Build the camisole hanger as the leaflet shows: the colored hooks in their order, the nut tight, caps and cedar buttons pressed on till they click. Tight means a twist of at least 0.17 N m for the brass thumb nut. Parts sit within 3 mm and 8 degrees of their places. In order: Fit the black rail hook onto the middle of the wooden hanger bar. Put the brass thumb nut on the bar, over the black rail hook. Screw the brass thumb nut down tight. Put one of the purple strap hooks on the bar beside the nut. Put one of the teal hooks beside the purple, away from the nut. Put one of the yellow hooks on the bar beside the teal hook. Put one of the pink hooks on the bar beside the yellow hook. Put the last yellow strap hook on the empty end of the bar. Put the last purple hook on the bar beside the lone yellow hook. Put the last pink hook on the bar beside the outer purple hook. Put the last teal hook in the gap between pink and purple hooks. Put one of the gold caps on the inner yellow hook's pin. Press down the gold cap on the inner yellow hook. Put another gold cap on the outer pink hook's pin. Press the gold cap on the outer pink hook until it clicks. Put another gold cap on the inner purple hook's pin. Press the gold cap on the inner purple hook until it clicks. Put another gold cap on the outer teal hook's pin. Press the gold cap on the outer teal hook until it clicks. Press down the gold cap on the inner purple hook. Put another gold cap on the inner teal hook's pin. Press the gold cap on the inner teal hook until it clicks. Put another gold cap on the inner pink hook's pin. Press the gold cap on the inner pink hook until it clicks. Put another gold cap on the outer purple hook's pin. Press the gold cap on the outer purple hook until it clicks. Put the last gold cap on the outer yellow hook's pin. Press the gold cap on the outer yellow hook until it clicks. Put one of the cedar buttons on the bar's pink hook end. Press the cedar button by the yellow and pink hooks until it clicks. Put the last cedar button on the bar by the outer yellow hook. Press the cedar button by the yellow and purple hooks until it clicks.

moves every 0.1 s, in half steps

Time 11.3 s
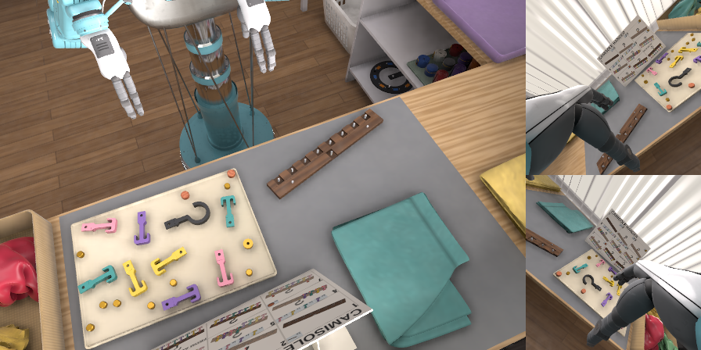C560 R420648389500600500538500407096t515488623i521606624m504606625e371649445 L489641412500600500462500593096t515512623i521394624m504394625e501646479

hold
R500504500 L500504500
R500516500e498514499 L500516500e504516499
R500530500e496530495 L500532500e499532496
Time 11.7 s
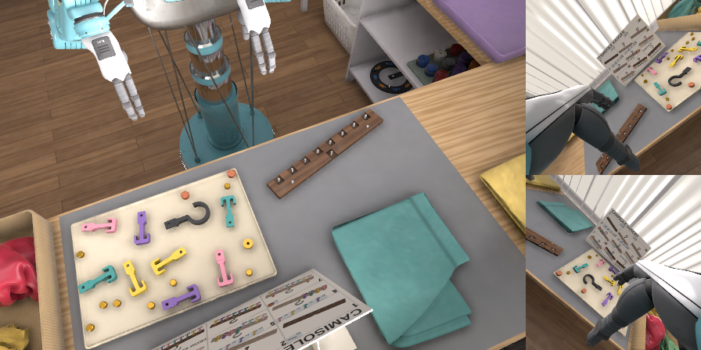C560 R420650389500600500538500407096t515488623i521606624m504606625e370650446 L489644412500600500462500593096t515512623i521394624m504394625e501647479

R500544500e495542495 L500544500e491546498
R499552498e494544502 L499552498e487550506
R500552500e494544502 L500552500e485550506
R500548500e496544499 L500548500e488548503
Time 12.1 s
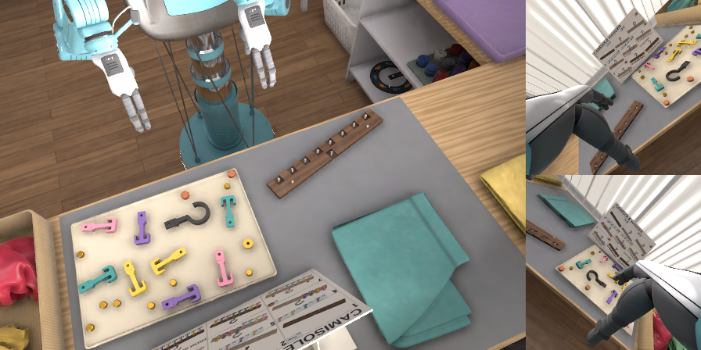C560 R420661389500600500538500407096t515488623i521606624m504606625e369659446 L489655412500600500462500593096t515512623i521394624m504394625e499657480

R500544500e497544497 L501546498502500501500e493546498
R500544500e497542497 L501552498e498546499
R500542500e498542494 L501552498502500501500e499546498
R500544500e498542494 L501554498502500501500e499546498
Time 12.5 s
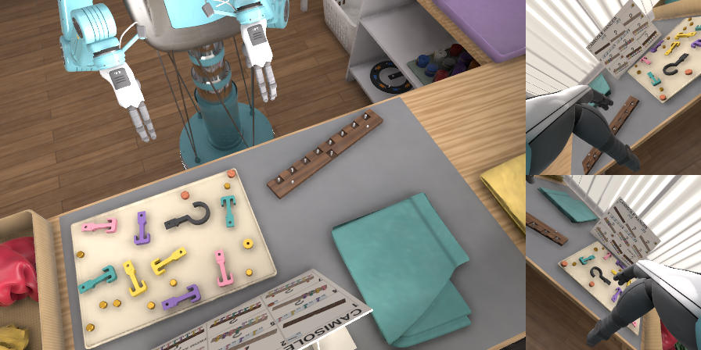C560 R420670389500600500538500407096t515488623i521606624m504606625e368668445 L489666411499600502462498593096t515512623i521394624m504394625e498667480

R500542500e498542494 L501554496504500501500e501546498
R500540500e498542494 L501552496e501544496
R500534500e499540490 L501544498502500501500e500544494
R500524500e501536481 L502532499e501538487
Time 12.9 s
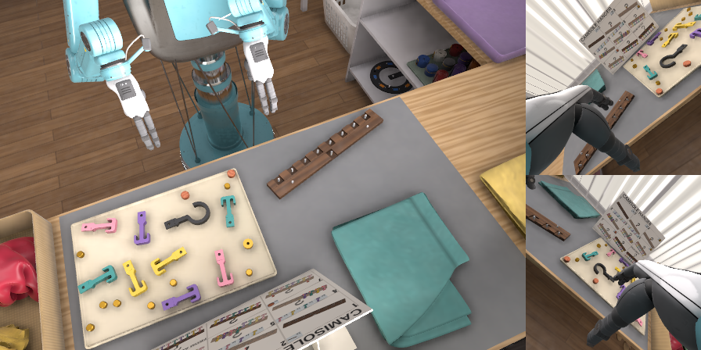C560 R420678389500600500538500407096t515488623i521606624m504606625e368677444 L489675410498600504462496593096t515512623i521394624m504394625e498677479

hold
hold
hold
L498504501
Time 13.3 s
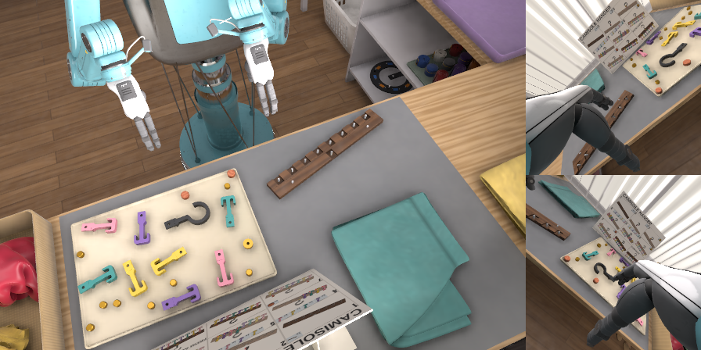C560 R420679389500600500538500407096t515488623i521606624m504606625e368680442 L489677411498600504462495593096t515512623i521394624m504394625e498680478

hold
B501500501
B505500508
B513501521
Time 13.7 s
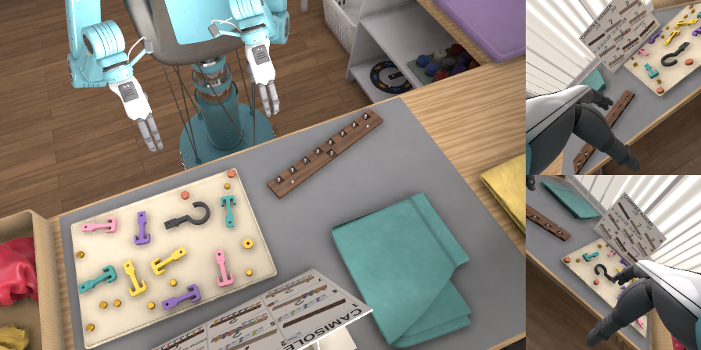C560 R423679388500600500539500408096t515488623i521606624m504606625e369680441 L491677410498600504461496592096t515512623i521394624m504394625e499680478

B522502536
B530503549
B536503559
L502500499 B541504566
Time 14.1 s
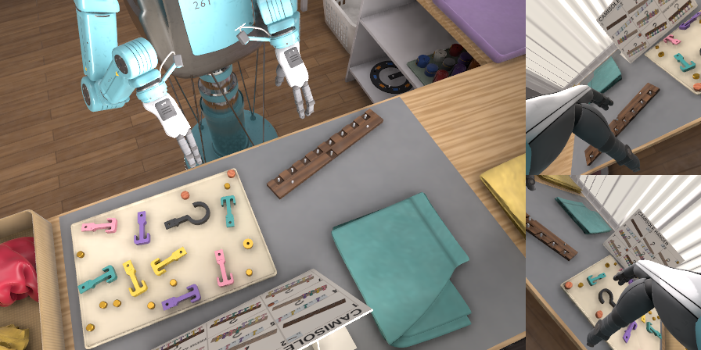C560 R448679374500600500554500416096t515488623i521606624m504606625e384680420 L512677407497600504446496584096t515512623i521394624m504394625e508680475

B543505569
B542505569
B539504565
B535504558
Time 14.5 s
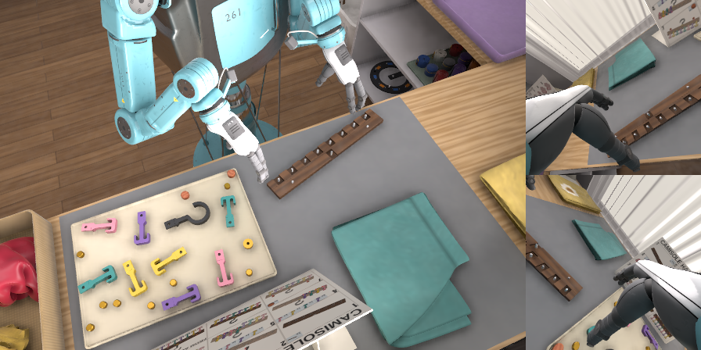C560 R485679362500600500570500429096t515488623i521606624m504606625e413680394 L541677408496600503430495571096t515512623i521394624m504394625e522680474

B530503549
B522502537
B513501522
B505500508
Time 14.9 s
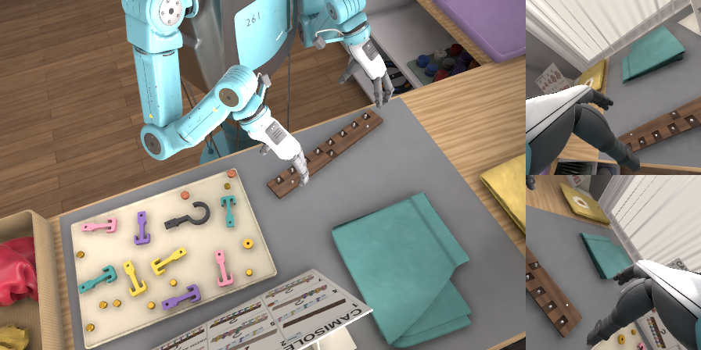C560 R503679359500600500577500436096t515488623i521606624m504606625e431680382 L554677411496600503423495564096t515512623i521394624m504394625e530680475

hold
hold
hold
hold
hold
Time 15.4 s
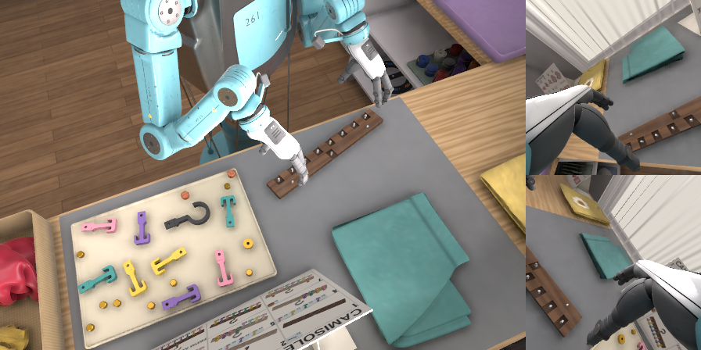C560 R502679359500600500577500436096t515488623i521606624m504606625e431680382 L553677411496600503423495564096t515512623i521394624m504394625e529680475

Ri499500500m500492500
Ri497500500m500470494
Ri495500500m501447474
Ri495500500m502449453
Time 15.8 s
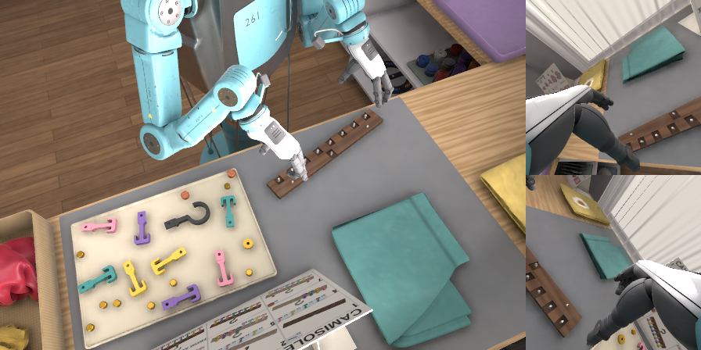C560 R502679359500600500577500436081t515488623i517605624m505562610e431680382 L553677411496600503423495564096t515512623i521394624m504394625e530680475

Rm502470457
Rm501491475
hold
hold
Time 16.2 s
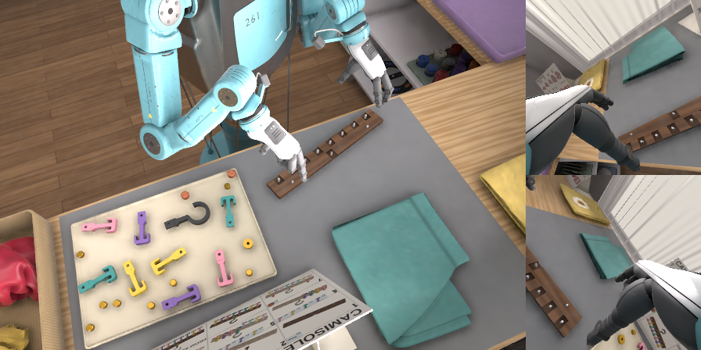C560 R502679359500600500577500436072t515488623i515605624m506544575e431680382 L553677411496600503423495564096t515512623i521394624m504394625e530680475

R495502497500498500500t500502501i500499501 L502504499t500499500i500501500m500501500
R493504496500494500500t500503501i500497501 L502508501i500501500m500501500e513502511
R488506495500488500500 L503512503500502500500t500495501i500503501m500502500
R484506494500484500500t500503501 L505512505500504500500t500499501i500501501m500502500e520504519
